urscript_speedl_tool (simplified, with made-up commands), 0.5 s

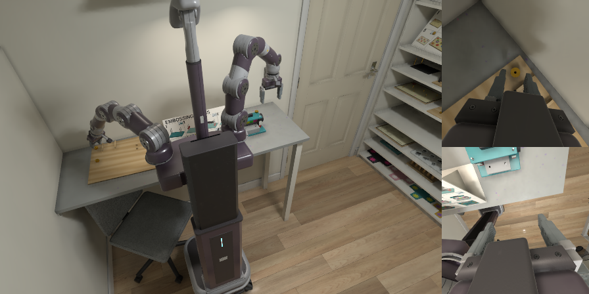R 235 765 1299, 1 100 0, 94 -1 34, 94. L -848 1036 1300, -45 85 27, 51 0 86, 40. Base. Camera 1094, -3 65 76, 100 5 0

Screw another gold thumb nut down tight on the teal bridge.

right: speedl(in_tool([0.000, 0.000, 0.000, 0.00, 0.00, 0.00]), a=5)
right: rq_move(1)
left: speedl(in_tool([-0.002, 0.002, 0.024, 0.00, 0.00, 0.00]), a=5)
left: rq_move(146)
set_base([0.000, 0.000, 0.000])
